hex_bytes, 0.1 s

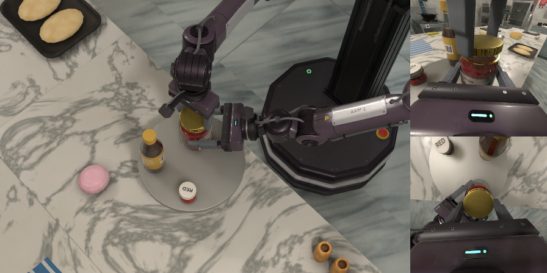R -33 1361 718, 0 100 0, -80 -1 60, 69. L -34 1429 719, -97 21 9, 9 0 100, 77. Camera 1579, -1 90 44, 100 1 0

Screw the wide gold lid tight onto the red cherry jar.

7F87FF808800800800769800800800800800800627
